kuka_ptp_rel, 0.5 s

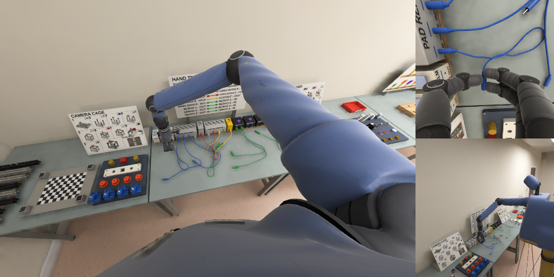R joints 86 6 -114 86 -65 -2 -3, 721 122 77, 0 0 -100, -99 11 0, 2, tips 0 -15 159, 15 6 161, -15 12 160. Torso joints 865. Base. Head -12 52. Camera 132 -19 873, 60 -13 -79, -21 -98 0

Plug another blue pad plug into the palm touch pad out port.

PTP_REL {A1 -2.05, A2 1.06, A3 3.24, A4 -0.03, A5 -2.36, A6 -2.15, A7 18.93}
GRIP(0.0)
SET_torso({t1 5.7})
